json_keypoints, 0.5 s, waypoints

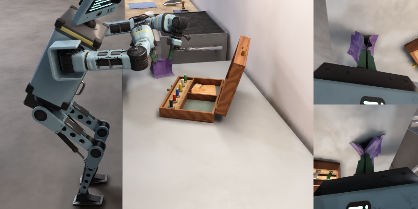R 482 32 97, 29 7 -96, -23 97 0, 2. L 574 56 97, -29 -8 -96, 24 -97 1, 2. Base. Camera 520 -1849 794, -2 88 -47, 100 0 -4
{"right": {"points": [447.1, 24.0, 211.8, 484.1, 21.3, 97.1, 479.0, 42.9, 97.1]}, "left": {"points": [608.7, 64.7, 212.0, 577.0, 44.6, 97.5, 571.7, 66.4, 97.3]}, "base": [0.0, 0.0, 0.000]}

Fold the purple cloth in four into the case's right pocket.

{"right": {"points": [449.0, 20.5, 260.3, 485.1, 19.4, 145.4, 480.2, 38.8, 145.4]}, "left": {"points": [609.2, 69.2, 261.0, 579.3, 48.2, 146.3, 573.4, 67.5, 146.1]}, "base": [0.0, -0.4, 0.000]}
